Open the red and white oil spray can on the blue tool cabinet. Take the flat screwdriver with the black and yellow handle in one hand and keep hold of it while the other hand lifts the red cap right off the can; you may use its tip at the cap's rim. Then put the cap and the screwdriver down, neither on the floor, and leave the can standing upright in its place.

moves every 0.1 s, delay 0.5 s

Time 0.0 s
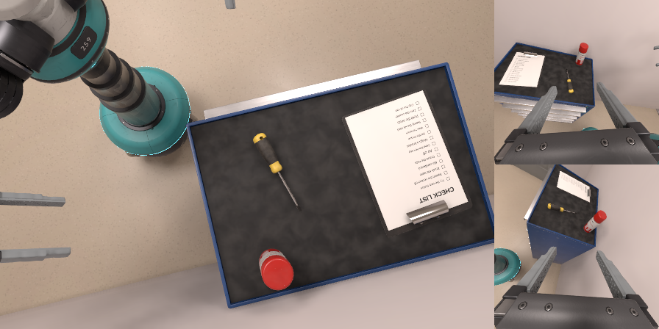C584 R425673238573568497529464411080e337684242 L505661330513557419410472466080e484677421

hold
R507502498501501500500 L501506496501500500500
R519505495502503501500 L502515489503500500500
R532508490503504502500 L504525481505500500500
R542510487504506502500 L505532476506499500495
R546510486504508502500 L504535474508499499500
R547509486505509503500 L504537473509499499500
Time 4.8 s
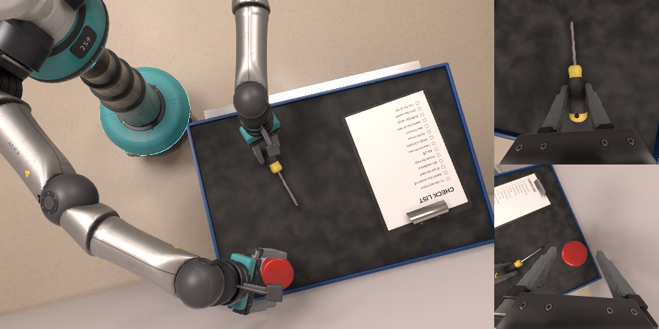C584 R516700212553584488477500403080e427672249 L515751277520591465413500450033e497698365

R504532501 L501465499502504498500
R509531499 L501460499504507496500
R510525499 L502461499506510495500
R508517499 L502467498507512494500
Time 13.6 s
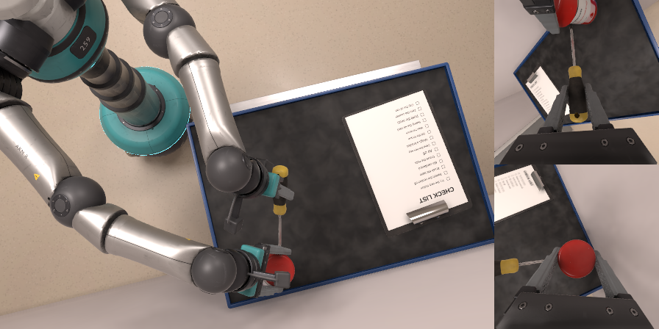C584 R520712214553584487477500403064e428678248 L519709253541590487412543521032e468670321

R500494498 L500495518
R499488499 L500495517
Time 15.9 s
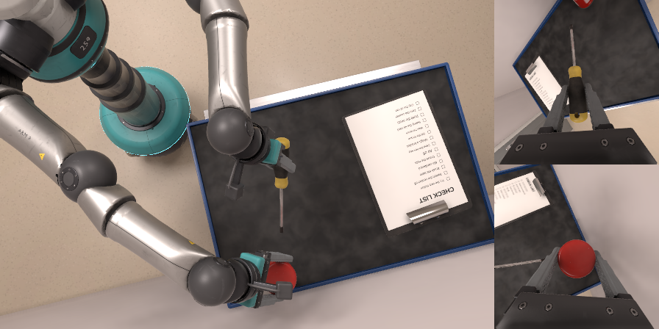C584 R520704212553584488477500403064e435669258 L519706266541590486412543521032e484667339

R511534518501510500500 L494524502490498513500
R507538512501508499500 L494528502489497513500
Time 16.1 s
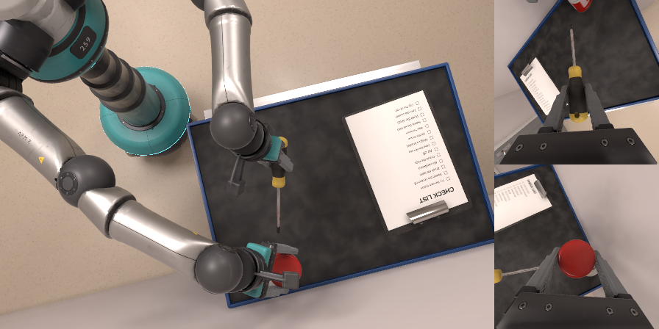C584 R523704217552584486474500403064e434671257 L518707267535592482409538518032e486668342

R504541507500506499500 L494533503489497513500
R502542504500504500500 L493538503490498512500
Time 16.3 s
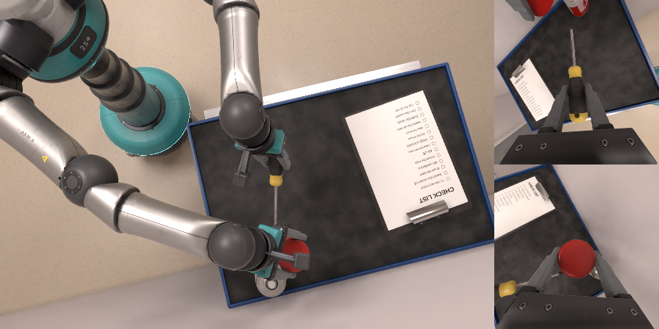C584 R527706224551584483469500405064e435672257 L516711268527593477406531513032e489671345

R502542502 L495543503492498510500
R502542502 L496545503494498508500
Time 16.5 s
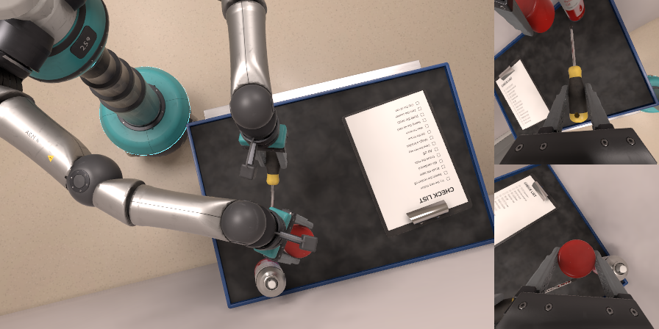C584 R530712229549584479461500408064e436675257 L515716269518594470403522510032e492675350

R500537501 L498540502
R500529501 L499533502
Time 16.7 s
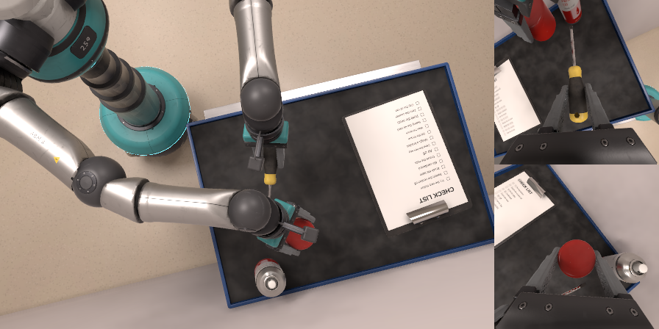C584 R531721231549584476456500410064e436680257 L514722269510592463401513506032e494681355

R500521499 L499524501
R500516500 L499518500
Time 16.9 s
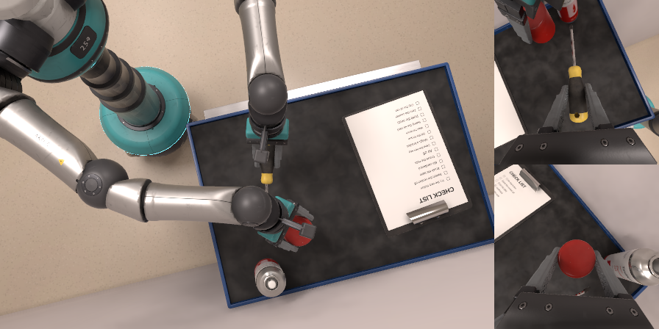C584 R532730232548584475454500411064e436684257 L512731270503590457400505504032e496687360

R500511500500501500500 L500511500
R499506500 L500507500
